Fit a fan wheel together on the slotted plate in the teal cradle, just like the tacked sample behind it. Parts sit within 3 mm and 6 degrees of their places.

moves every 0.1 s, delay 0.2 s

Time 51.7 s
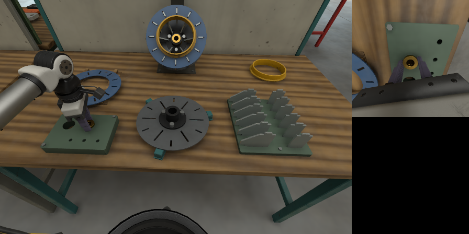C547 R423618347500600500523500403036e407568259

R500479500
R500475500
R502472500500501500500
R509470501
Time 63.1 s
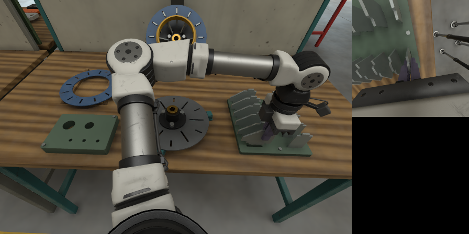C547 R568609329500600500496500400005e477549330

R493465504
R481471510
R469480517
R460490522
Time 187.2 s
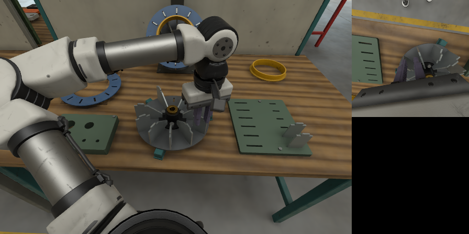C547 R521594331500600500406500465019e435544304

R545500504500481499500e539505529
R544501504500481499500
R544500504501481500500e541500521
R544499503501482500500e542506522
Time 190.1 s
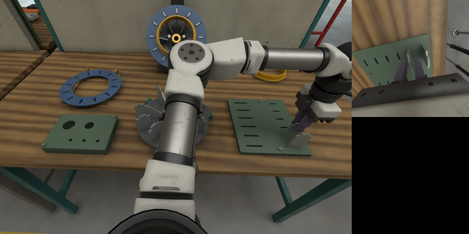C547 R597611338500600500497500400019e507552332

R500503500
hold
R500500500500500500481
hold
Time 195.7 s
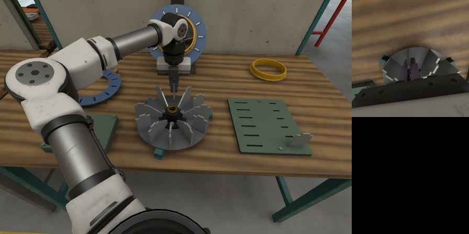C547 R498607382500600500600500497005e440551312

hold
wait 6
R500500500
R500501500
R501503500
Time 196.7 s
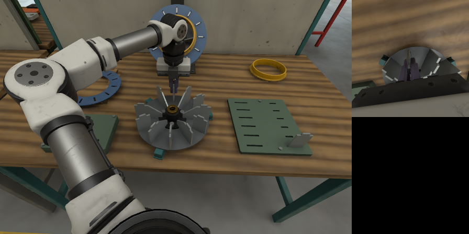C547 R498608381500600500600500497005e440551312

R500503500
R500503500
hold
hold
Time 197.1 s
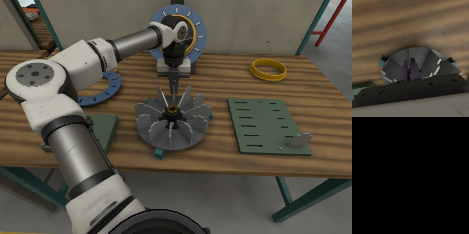C547 R498609381500600500600500497005e440551312

hold
R500500500
R500502500
R500503500
R500502500
hold
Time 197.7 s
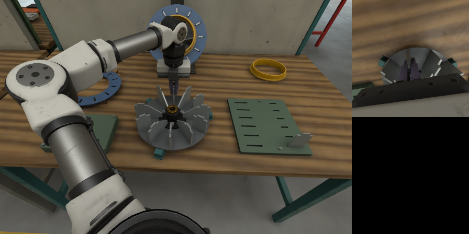C547 R498610381500600500600500497005e440552312

R500500500
hold
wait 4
R500500500500501500515
R500500499500501500513
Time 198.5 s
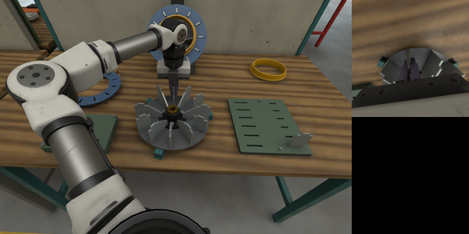C547 R498611382500600500600500497005e440552312

hold
hold
hold
hold
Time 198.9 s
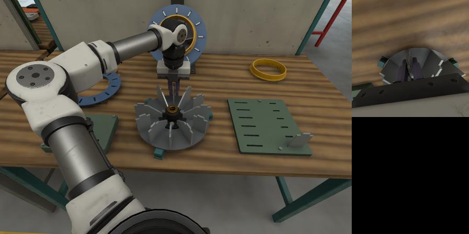C547 R498611381500600500600500496019e440552312

hold
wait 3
R500491500
R500481500
R500470501
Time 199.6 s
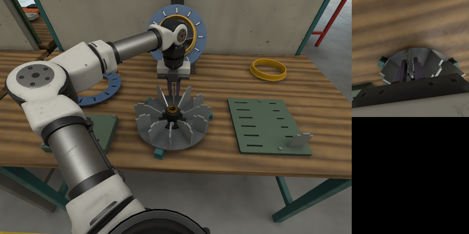C547 R498610381500600500600500496018e440552312

R502466500500501500500
R515471493500507500500
R529480484499515500500
R539489479499519500500
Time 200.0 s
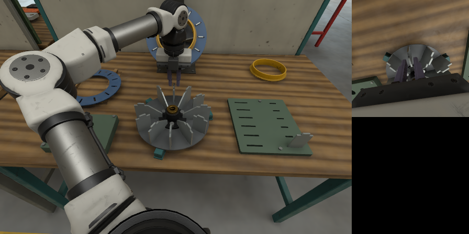C547 R500597380500600500600500492018e442546311

R542496477500519500500
R543500476500519500500
R544501475500519500500
R544500476500519500500
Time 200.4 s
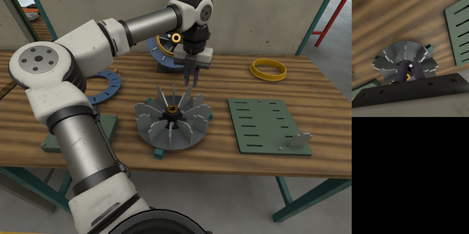C547 R515594372500600500595500468018e446544313

R544500476500519500500
R544499476500519500500
R544499476499519499500
R543500477499519499500
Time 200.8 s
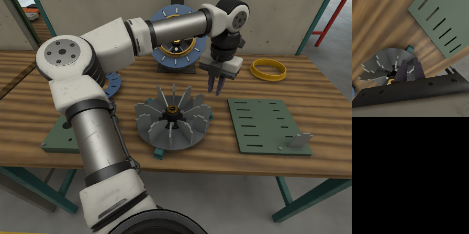C547 R534594362499600500582501442018e454544318

R543502477500519500500
R544501476500519500500
R545500475500518500500
R544500476500518500500
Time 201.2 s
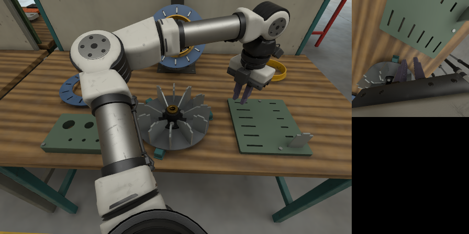C547 R553594352500600500562500422018e465544324

R544501477500519499500
R544500477500519499500
R543500476500519500500
R543500476500519500500
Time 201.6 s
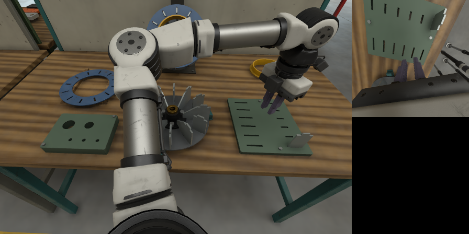C547 R572594342500600500538500408018e481544328

R543501478500519499500
R539505480500517499500
R532510483500515500500
R520516490500511500500
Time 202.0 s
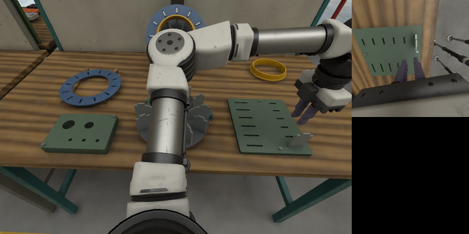C547 R590594332500600500511500401018e498545330

R509518496500507500500
R502512499500503499500
R500504499
hold
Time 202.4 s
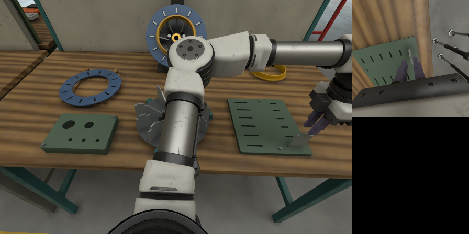C547 R597601328499600500497500400018e508549331

R500500500500500500500
hold
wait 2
R500507500
R500516500
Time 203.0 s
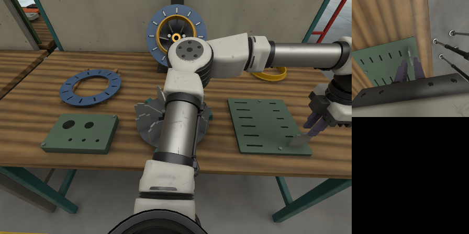C547 R597601328500600500497500400018e507549331

R500524500
R500527500
R500523499
R500517499
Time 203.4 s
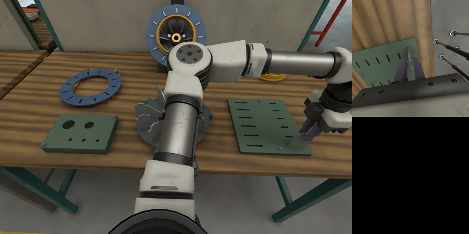C547 R597609328500600500497500400018e507552332

R500508500
hold
R500500500
R500500500500500500482
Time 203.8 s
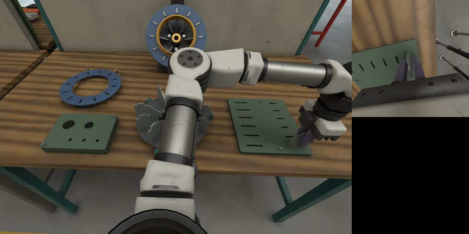C547 R597615328500600500497500400018e507555333

hold
hold
hold
hold
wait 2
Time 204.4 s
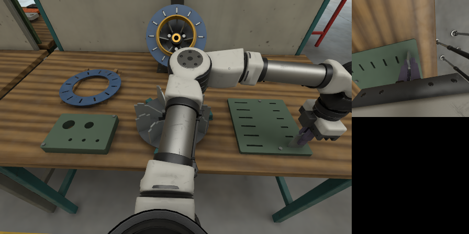C547 R597615328500600500497500400005e507556333

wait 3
R500493500
R500485500
R500476500
R500471500
R500466500
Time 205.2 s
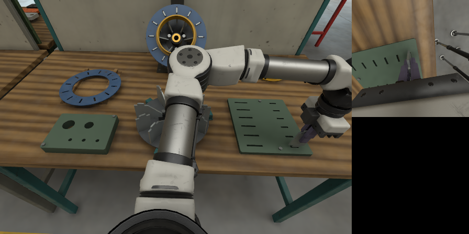C547 R597611328500600500497500400005e507554332

R499463500500499500500
R495464502500493500500
R490468503500487500500e493486496
R482476506500484500500
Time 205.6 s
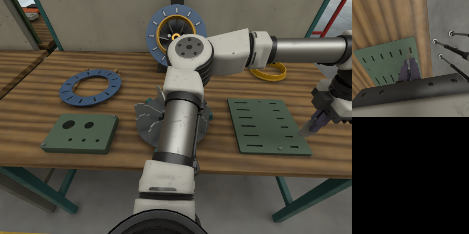C547 R597596328500600500498500400005e507548330

R474485509500482501500
R470493511500481501500
R469497511500481500500
R468498511500481500500
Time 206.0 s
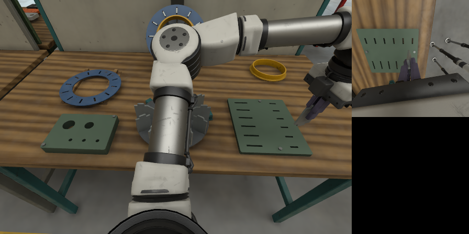C547 R588587331500600500523500403005e501543329

R467499510500481500500e469504500
R467499510500481500500e470512502
R468500512499482500500
R468499512499482501500
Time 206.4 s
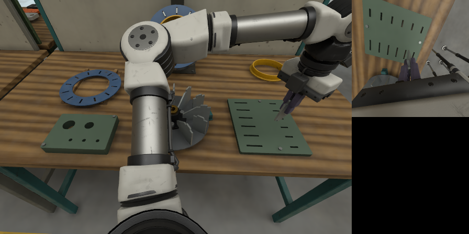C547 R575587335500600501549500413005e487541328

R468499511500481501500
R468499510500481500500
R468500510500481500500
R468500511500481500500
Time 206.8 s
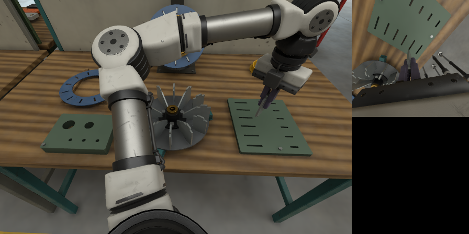C547 R559587341500600500574500432005e471542325

R468500511500481500500
R468499511500482500500
R468499511500482501500
R468499511500481501500
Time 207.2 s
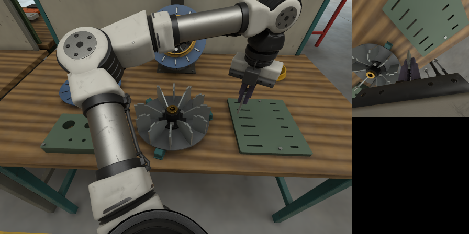C547 R547587345500600500588500453005e462541321

R468500511500481500500
R468500511500481500500
R468500511500481500500
R468499511500481500500
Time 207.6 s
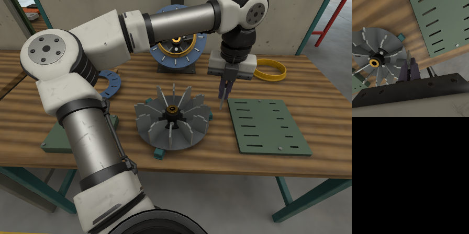C547 R533587349500600500598500479005e452540315

R468499511500482501500e481501487
R468500511500482501500e482506489
R468500510500481500500e482514492
R468499510500481500500
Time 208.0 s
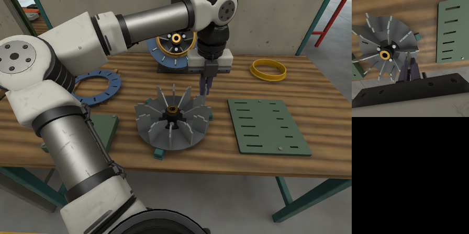C547 R520587354500600500600500506005e444540309

R468499511500481500500
R469499511500481500500
R468500510500481500500e487501488
R468500510500482501500
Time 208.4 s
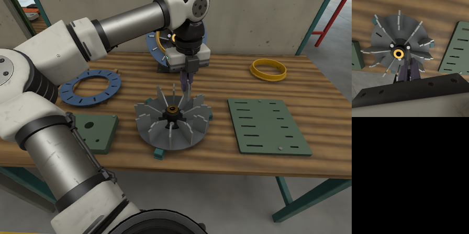C547 R506586359500600500594500534005e436543304

R468500511500482501500
R468500511500481500500
R468500511500481500500
R468499511500481500500
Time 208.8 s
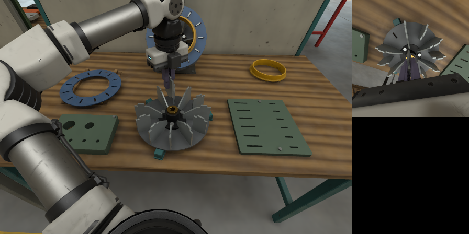C547 R492587363500600500581500558005e431543299

R469500511500482500500
R473508510501483500500
R479517508501485501500
R488526504500491501500
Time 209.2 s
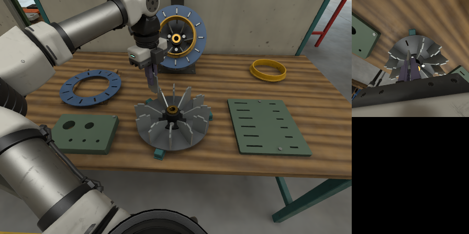C547 R479587368501600500562500578005e428543295

R496532502
R500531500
R501527499
R500520500
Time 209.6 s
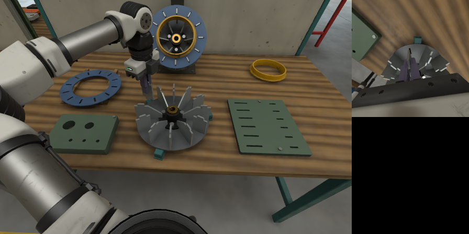C547 R474599369500600500553500585005e426547294

R500514500
R500507500
hold
hold
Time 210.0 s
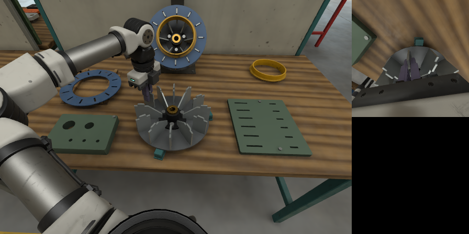C547 R475607369500600500553500585005e424551294

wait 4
R499501500
R498502500
R499502500
hold
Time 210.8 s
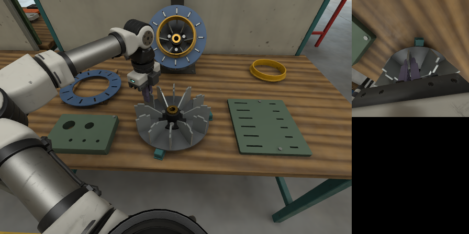C547 R474608369500600500553500585005e424551294

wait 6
R500500500500501500500
R500502500
R500503500
R500503500
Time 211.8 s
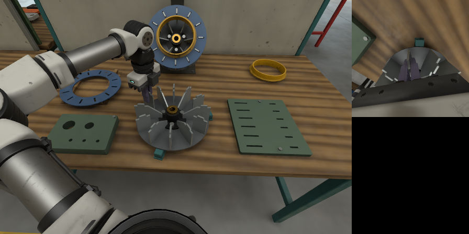C547 R474608369500600500553500585005e424551294

R500503500
hold
hold
hold
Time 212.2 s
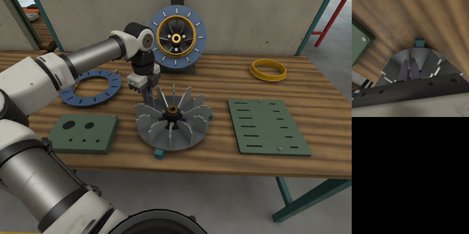C547 R474610369499600500554500584005e424552294

R500501500
R500502500
R500503500
R500502500
hold
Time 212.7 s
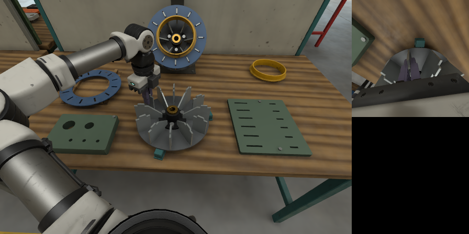C547 R474611369500600500554500584005e424552294

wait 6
R500500500500500500514
hold
hold
hold
hold
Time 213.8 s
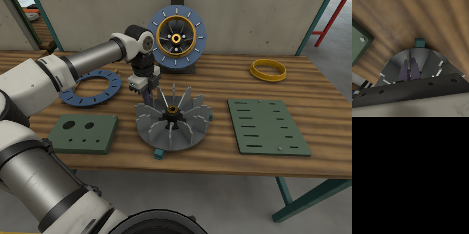C547 R474611369500600500554500584005e424553294

hold
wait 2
R500491500
R500481500e501496499
R500471500
